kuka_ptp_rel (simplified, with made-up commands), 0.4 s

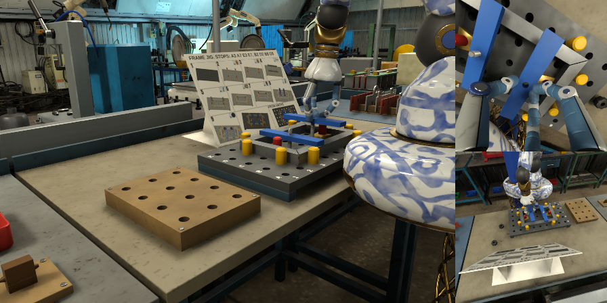R joints 30 18 -41 134 31 34 41, 211 -294 107, 10 0 -100, -72 -69 -7, 18, tips 0 -32 146, 7 8 142, -3 8 144. Torso joints 594. Base. Camera 432 638 298, 2 -96 -29, -100 -1 -2

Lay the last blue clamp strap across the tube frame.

PTP_REL {A1 1.10, A2 1.00, A3 1.07, A4 0.39, A5 1.67, A6 -1.03, A7 -1.66}
GRIP(3.3)
